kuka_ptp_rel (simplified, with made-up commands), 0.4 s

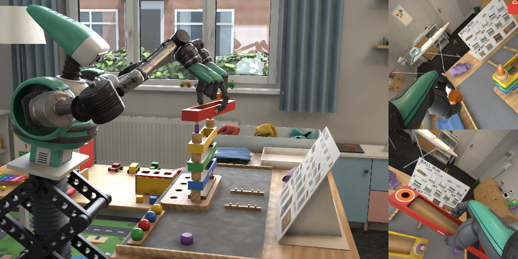R joints 110 35 -67 94 64 -103 65, 575 -138 355, 1 5 -100, 97 -25 0, 44, tips 16 17 124, 24 76 125, 7 76 125, -10 43 56, -22 42 51. L joints 132 72 -96 98 92 -76 17, 545 332 336, 0 1 -100, -98 18 0, 19, tips 15 -22 124, 15 -69 125, 6 -44 67, -10 -42 59, -21 -40 54. Torso joints 189. Base. Camera 731 -1541 549, -14 97 -19, 99 15 1

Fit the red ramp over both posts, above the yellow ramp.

R: PTP_REL {A1 0.69, A2 -5.72, A3 0.34, A4 0.31, A5 1.41, A6 0.84, A7 -0.93}
R: GRIP(29.4)
L: PTP_REL {A1 0.16, A2 -0.07, A3 0.10, A4 -0.10, A5 0.06, A6 -0.17, A7 -0.02}
L: GRIP(4.7)
SET_torso({t1 -1.2})
